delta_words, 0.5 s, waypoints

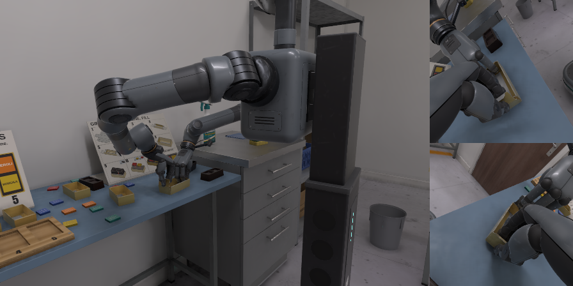R -136 411 1160, -1 100 -3, -43 -3 -90, 0, tips 17 40 123, 24 55 123, 6 53 124, -14 43 57. L -199 380 1057, -4 100 -6, -55 -7 -83, 0, tips 17 -40 123, 24 -53 124, 6 -53 123, -14 -43 56. Base. Camera 1229, 0 21 98, 100 2 0

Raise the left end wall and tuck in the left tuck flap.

R near 1 tipaway 0t503521491i499485492m500493497r500500500 L right 1 down 1 away 3 tipaway 4 cw 2 tipright 3t500501500i500500501m500499500r500500500 B500500500
